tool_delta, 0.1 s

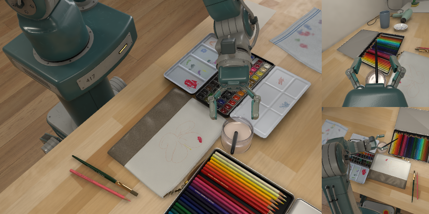R 74 495 315, -11 26 -96, -98 11 14, 63. Camera 628, -10 81 57, 99 13 0

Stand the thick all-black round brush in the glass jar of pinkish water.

R523499463500500500507
